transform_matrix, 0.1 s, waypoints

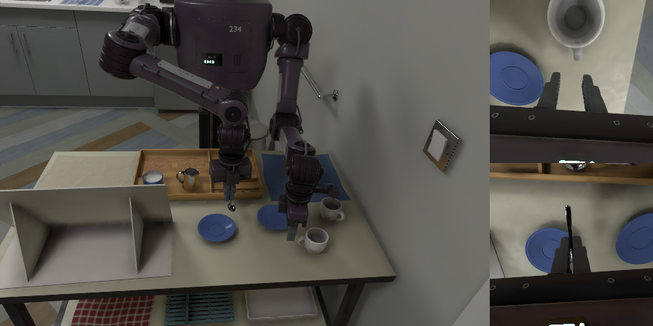R 440 18 85, 0 0 -100, -16 99 0, 4. L 562 179 67, -1 0 -100, 99 -13 0, 30. Base. Camera 1207 -46 758, -81 11 -58, 8 99 7
right matrix: -0.987 -0.159 -0.002 0.440 -0.159 0.987 -0.003 0.018 0.003 -0.003 -1.000 0.085; gripper: 0.004
left matrix: 0.129 0.992 -0.005 0.562 0.992 -0.129 -0.002 0.179 -0.002 -0.005 -1.000 0.067; gripper: 0.030
base: 0.000 0.000 0.000

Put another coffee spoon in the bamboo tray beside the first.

right matrix: -0.998 0.057 -0.005 0.422 0.057 0.998 -0.002 0.024 0.004 -0.002 -1.000 0.085
left matrix: 0.126 0.992 0.005 0.562 0.992 -0.126 0.007 0.179 0.007 0.004 -1.000 0.067
